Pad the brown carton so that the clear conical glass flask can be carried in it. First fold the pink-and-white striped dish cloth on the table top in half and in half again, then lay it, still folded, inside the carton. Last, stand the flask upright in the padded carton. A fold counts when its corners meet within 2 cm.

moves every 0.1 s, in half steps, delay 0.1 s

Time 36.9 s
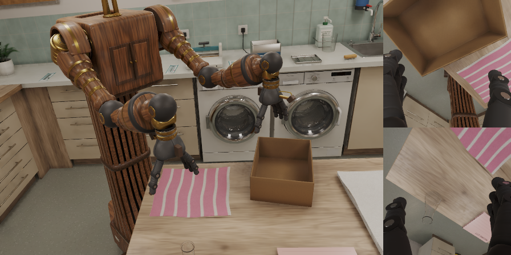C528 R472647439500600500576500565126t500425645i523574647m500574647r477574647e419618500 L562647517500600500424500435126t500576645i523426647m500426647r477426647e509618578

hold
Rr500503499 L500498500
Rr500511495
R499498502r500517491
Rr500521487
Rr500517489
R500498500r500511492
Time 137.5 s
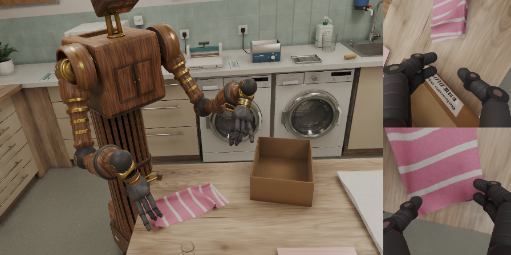C528 R447696468532595507522500402081t500450645i523549647m500549647r477600631e376674522 L528669523468577445467545583032t500526645i523476647m500476647r477397629e500668611

R519470504501500494500
R509486501
hold
hold
R506500501499492497500t500504500i500497500m500498500
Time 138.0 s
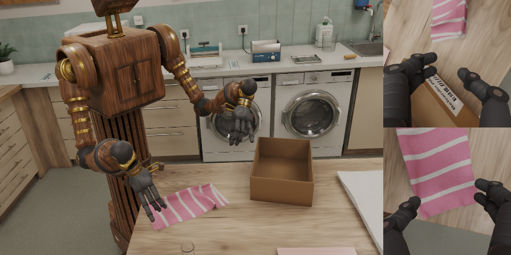C528 R451690468535593508522500402083t500449645i523549646m500550647r477602629e378673521 L528669523468577445467545583032t500526645i523476647m500476647r477397629e500668611

R515500502498480496500t500513500i500489500m500489500
R525500505495470497500i500488500m500488500
R533500508493464496500i500488500m500488500
R538498506490458497500i500488500m500488500
R541498506490452497500t500507500i500495500m500495500
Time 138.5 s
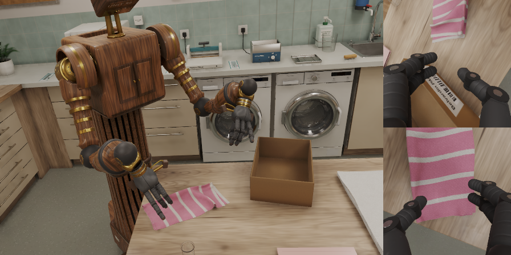C528 R456690469536593512542496409062t500459645i523538646m500539647r477602629e383672521 L528669523468577445467545583032t500526645i523476647m500476647r477397629e500668611

R543498507490450497500t500504500i500495500m500495500
R543500509489452498500t500505500m500497500
R543500509488452497500t500501500i500499500m500499500
R544498508486452496500t500509498i500494499m500493499r500498502
R544500508487452499500t500504500i500499500m500499500r500501500
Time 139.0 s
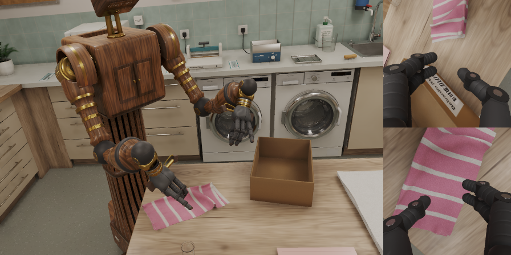C528 R469691471530594518581485443049t500465645i523531647m500531647r477602629e401668521 L528669523468577445467545583032t500526645i523476647m500476647r477397629e500668611

R548504510487452502500t500508499i500494499m500494499r500499501
R555508509490452506500t500499500i500501500m500502500r500501499
R561512511492452509500t500499500
R563514512493452512500
R563514512493454512500m500501500r500503497
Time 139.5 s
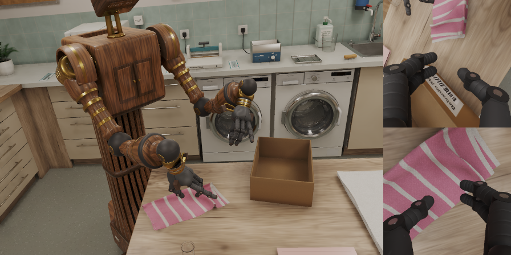C528 R484693474516596521598487488042t500469645i523529646m500529646r477600631e419657522 L528669523468577445467545583032t500526645i523476647m500476647r477397629e500668611

R561512511494456510500
R554514511495460509500
R542520508496470507500
R526528506499480506500
R511532502500490504500
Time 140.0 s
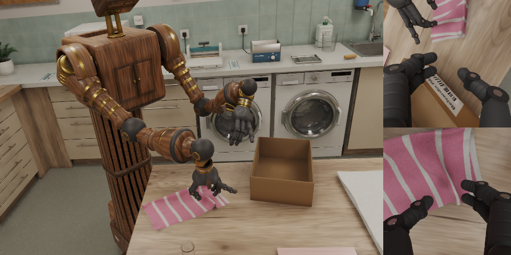C528 R497698476500598520597496523043t500469645i523529646m500530646r477601631e431644519 L529669523468577445467545583032t500526645i523476647m500476647r477397629e500668611

R503532499501498503500
R500530500501500503500
R500524500501500503500
R499514502
hold
